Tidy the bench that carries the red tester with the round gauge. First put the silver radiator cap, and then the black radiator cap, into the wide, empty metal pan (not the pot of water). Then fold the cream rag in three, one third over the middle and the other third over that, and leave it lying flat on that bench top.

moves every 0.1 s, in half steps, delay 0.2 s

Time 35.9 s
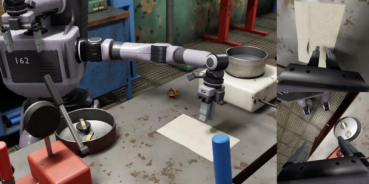C528 R398597522500600500600500492094e342561564 L558664506488599490575515565024e521623569

L506502506
hold
hold
L493518497500496500512
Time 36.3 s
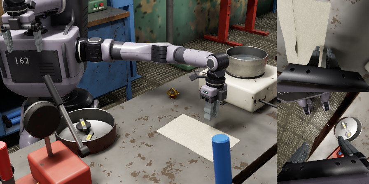C528 R398597522500600500600500492094e342561564 L561666510494600495575508565024e521623569

L489536493499494498500
L490536495500494500500
L493526497
L497522499
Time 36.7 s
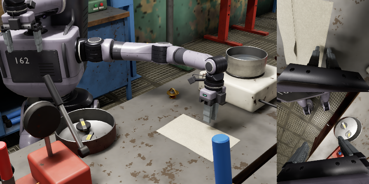C528 R398597522500600500600500492094e342561564 L560671509495600495574507567025e521624571

L499518498497500499500
L500512500
hold
hold
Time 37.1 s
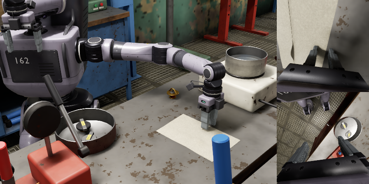C528 R398597522500600500600500492094e342561564 L559675509495600494573508568036e522625572

hold
L500504500
L500508500
hold
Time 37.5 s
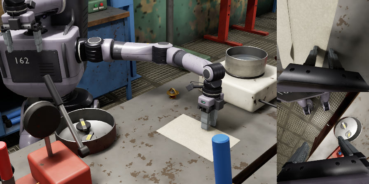C528 R398597522500600500600500492094e342561564 L559675509495600494573508568035e522625572

hold
L495506496501500502500
L491504494
L487502487
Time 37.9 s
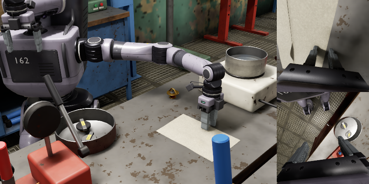C528 R398597523500600499600500492094e342561564 L559675509496600494573507568036e522625572

L482502483
L482496483
L483488484
L487482487
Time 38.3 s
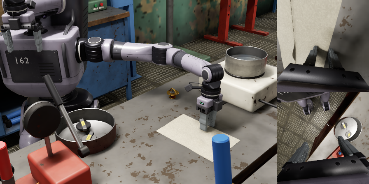C528 R398597522500600500600500492094e342561564 L557675507495600495573507568036e521625571

L487480487
L485484488
L486488490502500499500
L491498494503500498500
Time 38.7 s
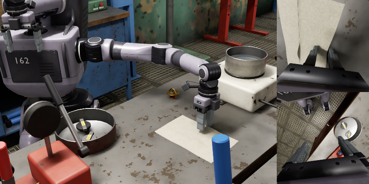C528 R398597522500600500600500492094e342561564 L554671504495600494573508568036e521624569

L497508495503500498500
L499508498
hold
hold
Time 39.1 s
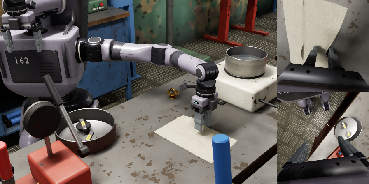C528 R398597522500600500600500492094e342561564 L552671502496600496573505568036e521625568

hold
L500500500500500500464
hold
hold
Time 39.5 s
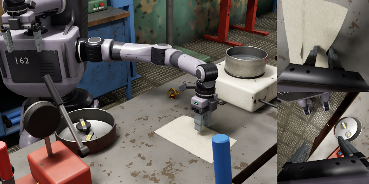C528 R398597522500600500600500492094e342561564 L552671502496600496573505568036e521625568

hold
hold
hold
hold
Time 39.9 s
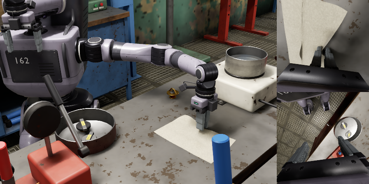C528 R398597522500600500600500492094e342561564 L552671502496600496573505568002e521625568

L498492497496500505500
L493482493490500511500
L490476492490500514500
L488476489490500514500
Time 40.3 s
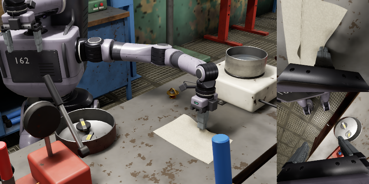C528 R398597522500600500600500492094e342561564 L552670502494600494573509568002e521624568

L481476481489500512500
L473476475489500509500
L467476469493500507500
Re500502500 L466480467496500505500e495490484
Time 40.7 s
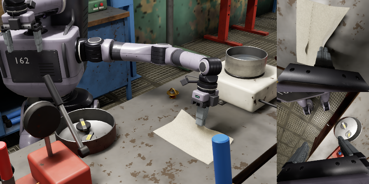C528 R398597522500600500600500492094e342561564 L548665499485598486571521567002e521624568

L470490474502500499500
L475496478509500492500
L478502480511500488500
L480504479510500486500
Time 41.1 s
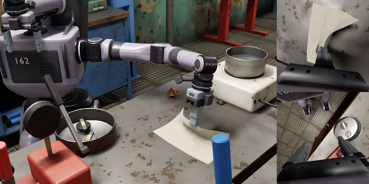C528 R398597523500600500600500492094e342561564 L541661492484598485571522567002e519622563

L479504482513500487500
L479504482513500487500
L483506484513500487500
L488506489513500487500
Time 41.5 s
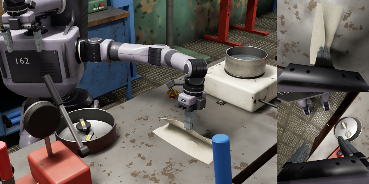C528 R398597522500600499600500492094e342561564 L537662488494600495573508568002e516622557

L491508494512500485500
L493508493512500485500
L493508493513500487500
L494508494513500487500
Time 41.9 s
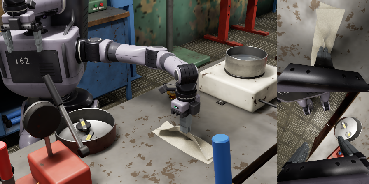C528 R398597522500600499600500492094e342561564 L534663486505600504573494568002e513621551

L492508495512502485500
L492508495513500487500
L493508493513500487500
L493508493513500487500
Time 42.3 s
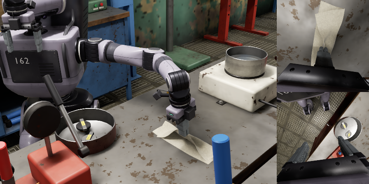C528 R398597522500600499600500492094e342561564 L533664484515598514572480567002e510621546

L492506495512500485500
L492506495510500486500
L495506496511500488500
L497506495513500487500
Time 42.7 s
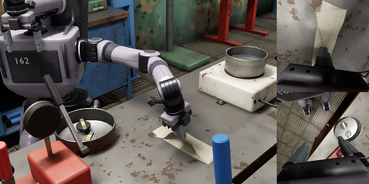C528 R398597522500600499600500492094e342561564 L531666483525594523569466564002e505622541

L493516493508500490500
L490526492504500495500
L494520494
hold
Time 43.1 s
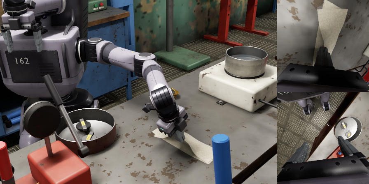C528 R398597522500600499600500492094e342561564 L530668481532590529566457562002e501623536

hold
hold
hold
L506498506501504502500
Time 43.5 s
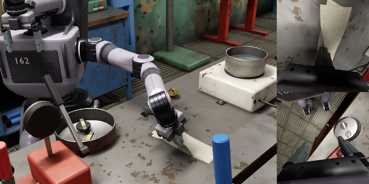C528 R398597522500600499600500492094e342561564 L529670481532590530565456562002e501623536

L511496510500510504500
L512496511501510506500
L512494511501510506500
L512494511500510504500
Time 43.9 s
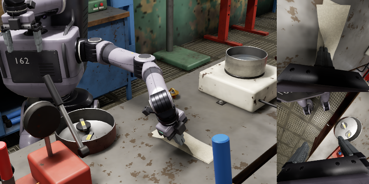C528 R398597522500600500600500492094e342561564 L531670482531591529569458558002e503623538

L512496511502508503500
L506498506
L503498501500502500500
hold
